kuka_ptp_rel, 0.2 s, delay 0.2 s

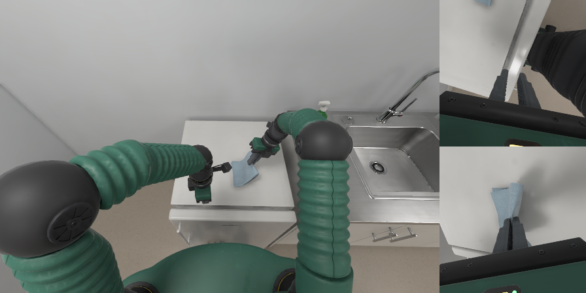R joints 4 46 -6 89 31 54 -32, 545 -181 90, -2 34 -94, 5 -94 -35, 4. L joints -6 18 25 123 -12 41 -49, 371 29 153, 0 0 -100, -100 -4 0, 20. Torso joints 690. Camera 107 -6 818, 59 -4 -80, -7 -100 0

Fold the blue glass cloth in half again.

R: PTP_REL {A1 4.99, A2 5.61, A3 1.19, A4 -5.37, A5 1.07, A6 3.54, A7 -3.77}
R: GRIP(5.8)
L: PTP_REL {A1 0.05, A2 -0.09, A3 0.02, A4 0.12, A5 0.04, A6 -0.07, A7 -0.06}
